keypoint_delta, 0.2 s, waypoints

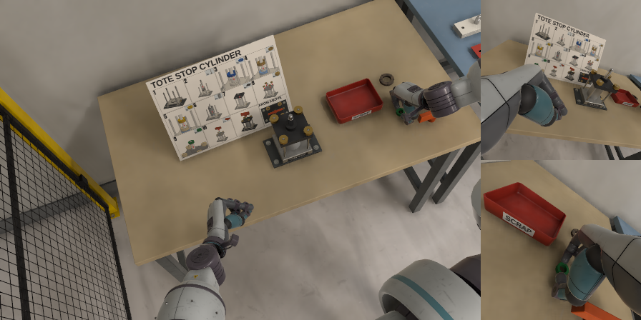R 376 1349 829, 0 100 0, -32 0 95, 11, tips 24 35 133, 26 78 135, 9 54 90. L -129 1206 457, 64 64 42, 55 0 -83, 0, tips 12 -55 151, 27 -55 152, 9 -54 92. Base. Camera 1350, -11 89 45, 99 12 0

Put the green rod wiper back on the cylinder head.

R500492500496500511503500490t500504499i501495498m500500496 L500500500t509505502i498490503m500500500 B500500500
